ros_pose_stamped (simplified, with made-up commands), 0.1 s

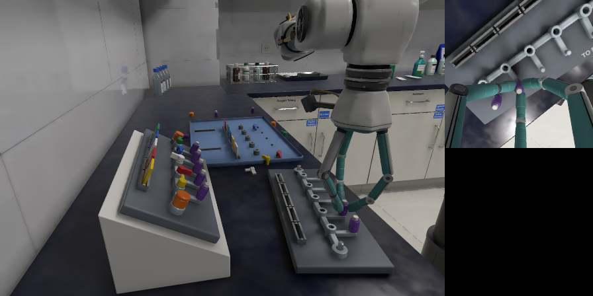R 494 -40 49, 0 0 -100, -100 9 0, 9, tips 0 -11 199, 11 3 199, -6 7 199. Base. Camera 867 217 326, -43 -82 -38, -88 47 -2
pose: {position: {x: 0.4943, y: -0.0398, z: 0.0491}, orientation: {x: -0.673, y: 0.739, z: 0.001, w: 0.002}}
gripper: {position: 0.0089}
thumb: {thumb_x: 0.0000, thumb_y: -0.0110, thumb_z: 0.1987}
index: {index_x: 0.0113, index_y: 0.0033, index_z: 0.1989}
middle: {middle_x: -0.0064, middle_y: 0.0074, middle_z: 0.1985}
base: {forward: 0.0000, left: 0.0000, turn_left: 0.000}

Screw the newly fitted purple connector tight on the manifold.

pose: {position: {x: 0.4938, y: -0.0406, z: 0.0490}, orientation: {x: -0.497, y: 0.868, z: 0.001, w: 0.002}}
gripper: {position: 0.0000}
thumb: {thumb_x: 0.0000, thumb_y: -0.0008, thumb_z: 0.1956}
index: {index_x: -0.0067, index_y: -0.0007, index_z: 0.1929}
middle: {middle_x: 0.0026, middle_y: -0.0046, middle_z: 0.1935}
base: {forward: 0.0000, left: 0.0001, turn_left: 0.000}
